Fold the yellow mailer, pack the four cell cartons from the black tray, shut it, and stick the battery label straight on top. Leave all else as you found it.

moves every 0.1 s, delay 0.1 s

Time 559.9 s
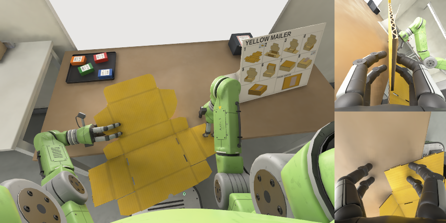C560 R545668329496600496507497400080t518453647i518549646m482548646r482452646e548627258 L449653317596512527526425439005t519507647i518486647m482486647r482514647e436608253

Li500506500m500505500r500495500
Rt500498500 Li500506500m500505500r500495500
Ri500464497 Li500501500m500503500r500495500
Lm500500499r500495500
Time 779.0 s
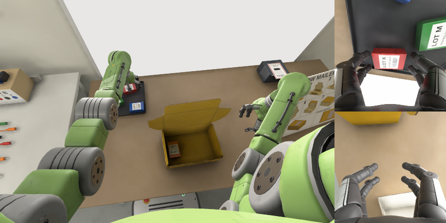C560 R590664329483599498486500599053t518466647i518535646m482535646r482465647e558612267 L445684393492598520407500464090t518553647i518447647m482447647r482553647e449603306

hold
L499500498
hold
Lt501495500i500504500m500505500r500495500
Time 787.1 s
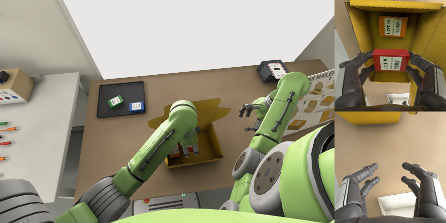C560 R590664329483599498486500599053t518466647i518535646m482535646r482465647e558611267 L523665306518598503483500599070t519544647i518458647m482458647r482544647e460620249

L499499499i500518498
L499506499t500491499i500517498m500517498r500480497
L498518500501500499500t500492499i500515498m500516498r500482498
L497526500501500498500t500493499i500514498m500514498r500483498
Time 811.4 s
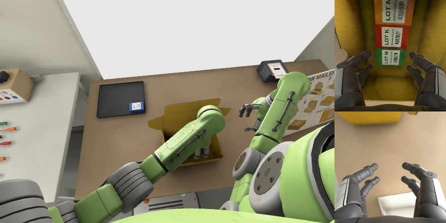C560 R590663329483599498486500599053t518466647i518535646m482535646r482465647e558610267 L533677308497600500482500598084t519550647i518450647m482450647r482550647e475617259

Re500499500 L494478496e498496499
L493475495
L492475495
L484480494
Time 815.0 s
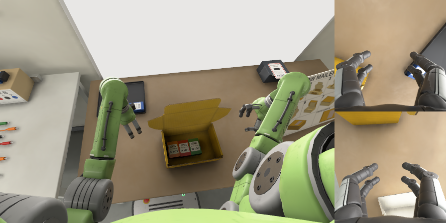C560 R590663329483599498486500599053t518466647i518535646m482535646r482465647e558610267 L457666328501600498440502580088t519552647i518448647m482448647r482552647e450617252

L497503522501484501500
L497503522501483501500
L497503521501483500500
L499504519501483500500
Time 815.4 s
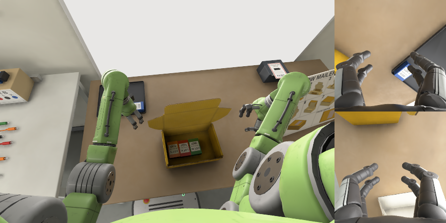C560 R590663329483599498486500599053t518466647i518535646m482535646r482465647e558610267 L456668339501600498420502561088t519552647i518448647m482448647r482552647e451615263

L501504518501482500500
L501504517501482500500
L501504517501482500500t500501500m500499500
L502504517501482500500
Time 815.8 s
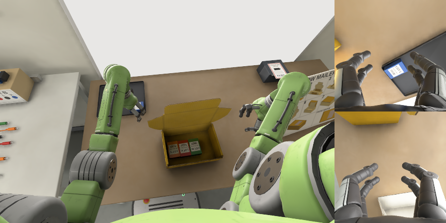C560 R590663329483599498486500599053t518466647i518535646m482535646r482465647e558610267 L457670347501600499407501538088t519552647i518448647m482448647r482552647e451613271

L502505517500482500500
L502505517500482500500
L501505517501482501500
L502505516501482501500
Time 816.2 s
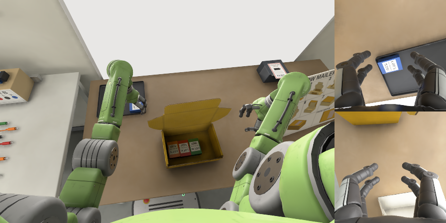C560 R590663329483599498486500599053t518466647i518535646m482535646r482465647e558610267 L457672354501600498401501512089t519553647i518448647m482448647r482552647e452611278

L502506516501482500500
L502509517501483500500
L500512516501486500500
L500508509501492500500
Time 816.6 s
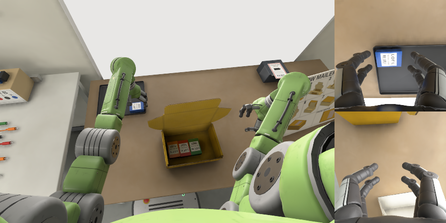C560 R590663329483599498486500599053t518466647i518535646m482535646r482465647e558610267 L458676361500600499401500489089t519553647i518448647m482448647r482552647e452610284

hold
L500499499
hold
L500501499
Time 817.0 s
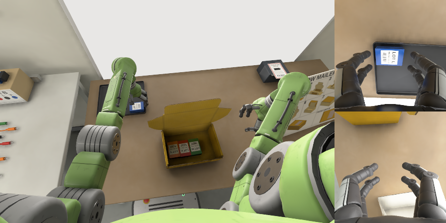C560 R590663329483599498486500599053t518466647i518535646m482535646r482465647e558610267 L458677363500600499401500485089t519553647i518448647m482448647r482552647e452609286

L499508499500501500500
L499514500501501500500
L498513500501501500500
L498509500t500498500i500501500m500501500r500499500
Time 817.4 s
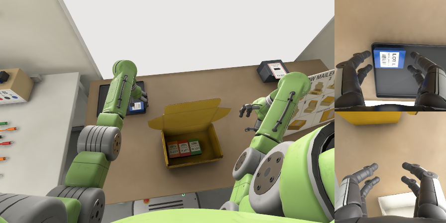C560 R590663329483599498486500599053t518466647i518535646m482535646r482465647e558610267 L458681363500600500401500486089t519553647i518448647m482448647r482552647e452611286

L496504499t500494500i500506500m500506500r500494500
L494502498t500497500i500502500m500501500r500499500
L493501498t500496500i500506500m500506500r500495500
L493502498t500488500i500519499m500519499r500482499
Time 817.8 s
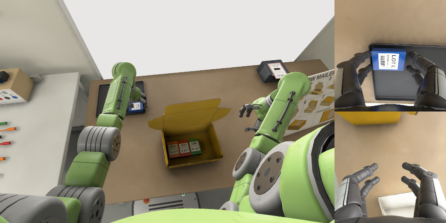C560 R590663329483599498486500599053t518466647i518535646m482535646r482465647e558610267 L457683363500600500401500486082t519549647i518450647m482450647r482549647e452612286

L495503498t500479498i500533496m500533496r500468496
L497504498t500504500i500496500m500497500r500505500
Lt500507500i500493500m500494500r500508500
Lt500497500i500506500m500506500r500494499
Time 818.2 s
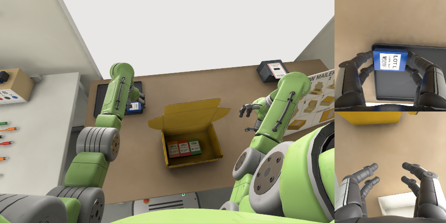C560 R590663329483599498486500599053t518466647i518535646m482535646r482465647e558610267 L455684363501600501401501486075t519547647i518455646m482454647r482546647e451612286

L500504498t500481497i500525496m500525496r500473495
L500504498t500469494i500541490m500542490r500457489
Lt500468492i500547486m500547486r500455486
Lt500470493i500546487m500546487r500457487
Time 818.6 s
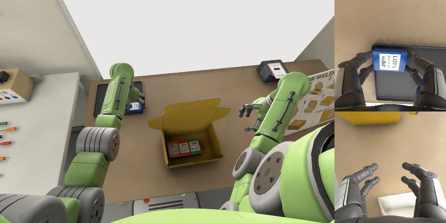C560 R590663329483599498486500599053t518466647i518535646m482535646r482465647e558610267 L455684363501600501401501486069t519542646i518457646m482456646r482540646e451612286

R499499499 Lr500457486
Lt500470493r500456486
Li500546486
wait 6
L498498498
L498493497
L498485498i500547486m500547486
L499478496500501500500
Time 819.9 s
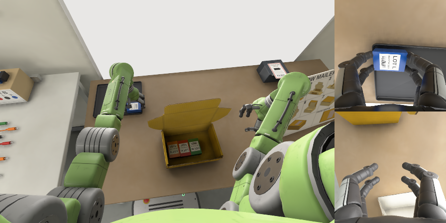C560 R590663329483599497486500599053t518466647i518535646m482535646r482465647e558610267 L455682362501600500401501486068t519541646i518457646m482456646r482540646e451611285

L499474488500507500500
L498474481499512500500
L498483485499509500500
L498493494499504500500
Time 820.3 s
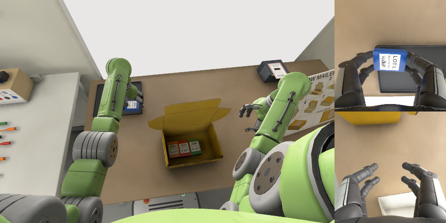C560 R590663329483599498486500599053t518466647i518535646m482535646r482465647e558610267 L454673358501600500400501495068t519541646i518457646m482456646r482540646e451610281

L499499499
hold
hold
hold
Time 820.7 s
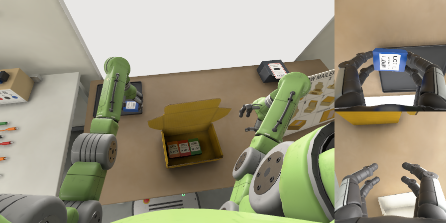C560 R590663329483599497486500599053t518466647i518535646m482535646r482465647e558610267 L454672357501600499400501499068t519541646i518457646m482456646r482540646e451610280

L499498492501506500500
L498498487501513499500
L497498485501517499500
L497497486502517499500
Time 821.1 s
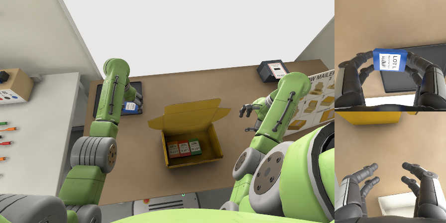C560 R590663329483599498486500599053t518466647i518535646m482535646r482465647e558610267 L454671354501600500400501508068t519541646i518457646m482456646r482540646e450611277

L497498485502516499500
L497498484501516499500
L497497484501517500500
L497497484501517500500
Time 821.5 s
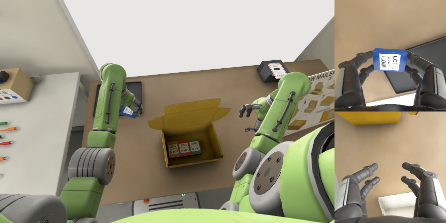C560 R590663329483599498486500599053t518466647i518535646m482535646r482465647e558610267 L453670349503600502405502532068t519541646i518457646m482456646r482540646e450613270

L497498485501516499500
L497498485501516499500
L497497485502516499500
L499497484501517499500
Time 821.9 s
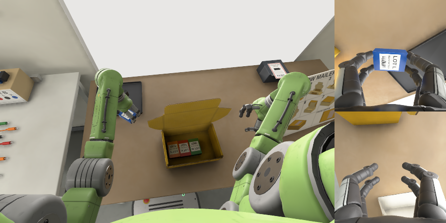C560 R590663329483599498486500599053t518466647i518535646m482535646r482465647e558610267 L452669342504600504416501554068t519541646i518457646m482456646r482540646e449615263

L503498480500517500500
L508497477500517501500
L511497474499518501500
L511497473499518500500
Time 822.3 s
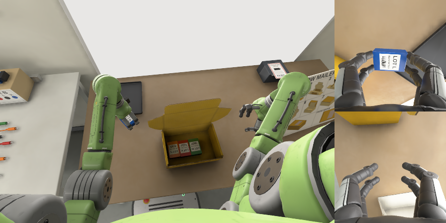C560 R590663329483599497486500599053t518466647i518535646m482535646r482465647e558610267 L453668335505600504432500573068t519541646i518457646m482456646r482540646e449617256

L511496474499517500500
L511496474499517501500
L510497473499518501500
L511498473498517501500
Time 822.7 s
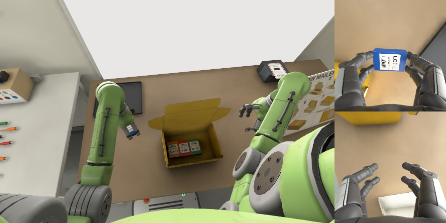C560 R590663329483599498486500599053t518466647i518535646m482535646r482465647e558610267 L459667322504600502456500590068t519541646i518457646m482456646r482540646e450618244

L515496474498513501500
L519495476499509501500
L520495477499508502500
L520495477499507502500
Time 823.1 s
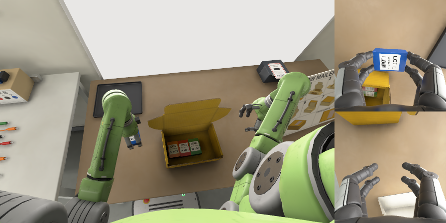C560 R590663329483599497486500599053t518466647i518535646m482535646r482465647e558610267 L466665312502600500473501596068t519541646i518457646m482456646r482540646e449616237

L521495477499507502500
L521495478499506501500
L522494485499504500500
L524495492
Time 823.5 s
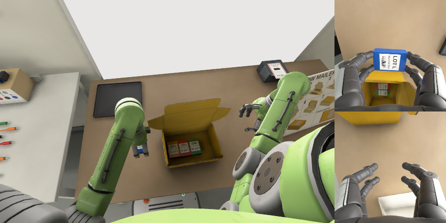C560 R590663329483599497486500599053t518466647i518535646m482535646r482465647e558610267 L473663304499600499481500598068t519541646i518457646m482456646r482540646e447615233

L525496496
L525496497500501499500
L526496497500501498500
L526496497
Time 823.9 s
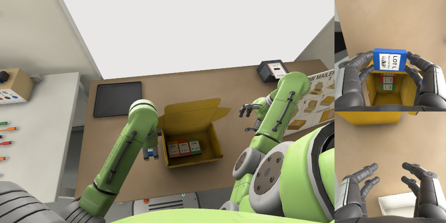C560 R590663329483599498486500599053t518466647i518535646m482535646r482465647e558610267 L485661301499600499484501599068t519541646i518457646m482456646r482540646e449613236

L528498500
L531500503500499499500
L534500505499499498500
L534499505499499498500
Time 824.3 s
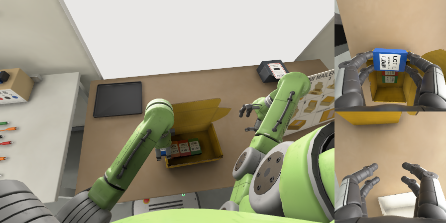C560 R590663330483599498486500599053t518466647i518535646m482535646r482465647e558610267 L498661302500600498483502599068t519541646i518457646m482456646r482540646e454612243

L534499505
L535500505500499499500
L536501505
L537501505
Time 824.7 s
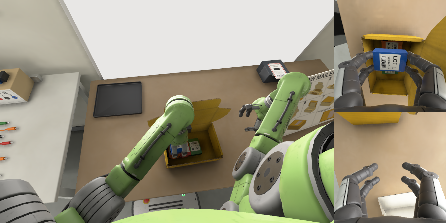C560 R590663329483599498486500599053t518466647i518535646m482535646r482465647e558610267 L513661305501600497482503598068t519541646i518457646m482456646r482540646e462611251

L538501506500500499500
L538502507
L538503508
L538503508
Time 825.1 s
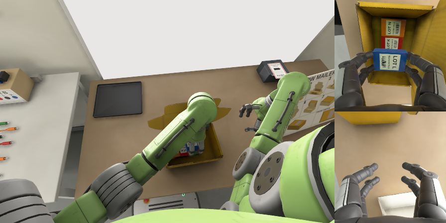C560 R590663329483599498486500599053t518466647i518535646m482535646r482465647e558610267 L527662307501600496482504598068t519541646i518457646m482456646r482540646e470609257

L539503508
L536502507
L522501504
L507500501
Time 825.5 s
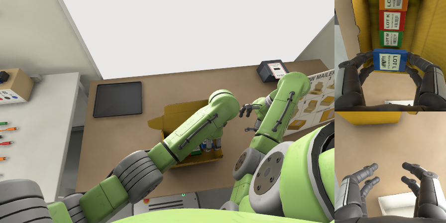C560 R590663329483599498486500599053t518466647i518535646m482535646r482465647e558610267 L544664311501600496482504598068t519541646i518457646m482456646r482540646e483606264

hold
hold
L499499499501500499500
L500501499
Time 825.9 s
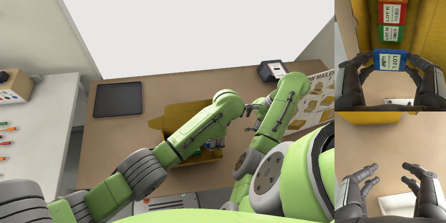C560 R590663329483599498486500599053t518466647i518535646m482535646r482465647e558610267 L546664311502600497482504598068t519541646i518457646m482456646r482540646e484606265

L499511499501500499500
L498521499501500499500
L497527497501500499500
L498526496502500499500
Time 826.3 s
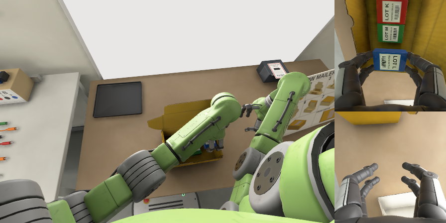C560 R590663329483599498486500599053t518466647i518535646m482535646r482465647e558610267 L545670311503600498482503598068t519541646i518457646m482456646r482540646e483610264

L498521497
L498515498501500499500
L499512499
L499511499
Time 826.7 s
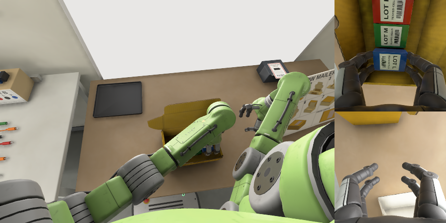C560 R590663329483599498486500599053t518466647i518535646m482535646r482465647e558610267 L545679310504600499482501598068t519541646i518457646m482456646r482540646e482614263

L497508499
L495506499
L496504498
L497502498
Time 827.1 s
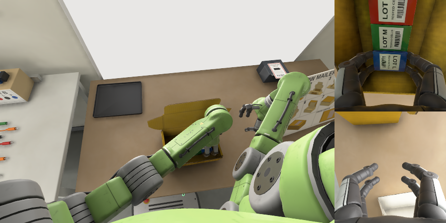C560 R590663329483599498486500599053t518466647i518535646m482535646r482465647e558610267 L544683310504600499482501598068t519541646i518457646m482456646r482540646e481615262

hold
L499500499
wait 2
L499500499t500477496i500536492m500536492r500466492
Lt500492499i500513499m500513499r500488499
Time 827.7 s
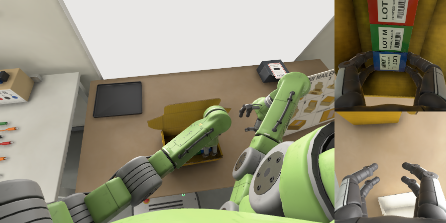C560 R590663329483599498486500599053t518466647i518535646m482535646r482465647e558610267 L544683310504600499482501598068t519541646i518457646m482456646r482540646e481616262

L500500499t500501500i500499500m500499500r500501500
Lt500501500i500499500m500499500
Lt500501500i500499500m500498500r500501500
Lt500502500i500499500r500501500
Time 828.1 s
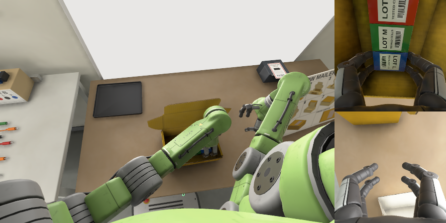C560 R590663329483599498486500599053t518466647i518535646m482535646r482465647e558610267 L544684310504600499482501598073t519544646i518455646m482454646r482543646e481616262

Lt500505500i500495500m500495500r500506500
Lt500506500i500493500m500494500r500508500
Li500496500m500496500r500506500
Lm500500501
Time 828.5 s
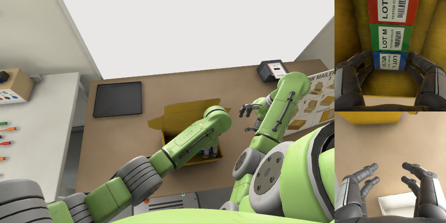C560 R590663329483599498486500599053t518466647i518535646m482535646r482465647e558610267 L544683310504600499482501598083t519549646i518450646m482449646r482549647e481616262

Lm500501500
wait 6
R499497499 L499497499
R499492499 L499492499e500502500
R499490499 L499491499
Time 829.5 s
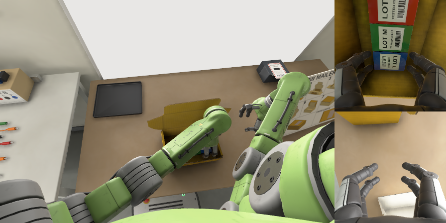C560 R590663329483599498486500599053t518466647i518535646m482535646r482465647e558610267 L544683310504600499482501598085t519550646i518449646m482450646r482550647e481615262

hold
hold
hold
hold
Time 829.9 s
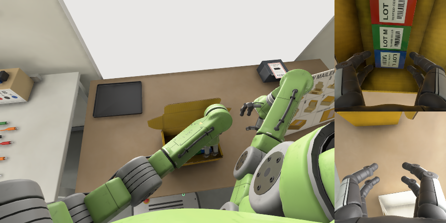C560 R590660329483599498486500599053t518466647i518535646m482535646r482465647e558608267 L544681310504600499482501598085t519550646i518449646m482450646r482550647e481616262

hold
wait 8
L499491499t500499500i500501500m500501500r500499500
L499482499
L499478499t500495500i500507500m500507500r500493500
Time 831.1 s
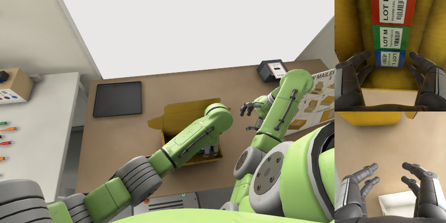C560 R590660329483599498486500599053t518466647i518535646m482535646r482465647e558608267 L544678310504600500482501598084t519550646i518450646m482450646r482550647e480615262

L498478499t500498500i500503500m500503500r500498500
L494470497t500495500i500509500m500509500r500492500
L487462495t500485499i500522498m500522498r500478498
L476464493t500498500i500501500m500501500r500499500
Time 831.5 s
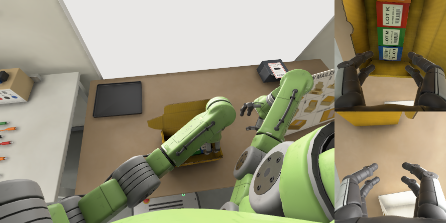C560 R590660329483598497486500599053t518466647i518535646m482535646r482465647e558608267 L542667309504600500482501598072t519545646i518457646m482457646r482543647e479612262

L469474491r500505500
L477487494
hold
hold
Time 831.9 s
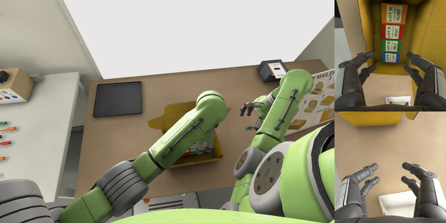C560 R590660330483599498486500599053t518466647i518535646m482535646r482465647e559608268 L533658307505600500482501598072t519544646i518456646m482457646r482543646e473609258

hold
hold
L499499498
L498499497
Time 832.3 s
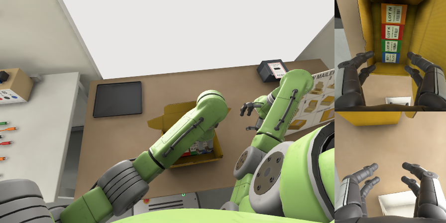C560 R590661329483598498486500599053t518466647i518535646m482535646r482465647e558608267 L533658307504600499482501598072t519544646i518456646m482456646r482544646e472609258

hold
hold
hold
B498498500
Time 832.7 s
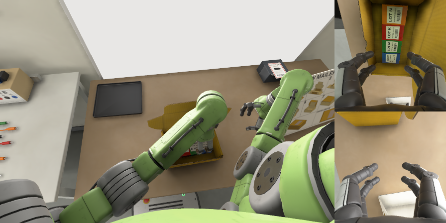C560 R590660329483599498486500599053t518466647i518535646m482535646r482465647e558608267 L533658307504600499482501598072t519544646i518456646m482456646r482544646e473609258

B491494501
B480488501
B470481502
B461474502
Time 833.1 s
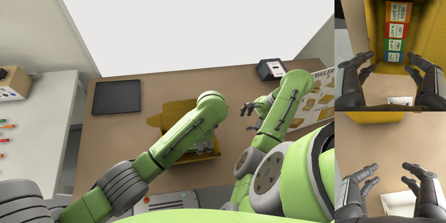C561 R591660328483599497486501599053t518466647i518535646m482535646r482465647e558608266 L534658306504600499482502598072t519544646i518456646m482456646r482544646e473608257

B454470502
B448467502
B445465503
B445464504
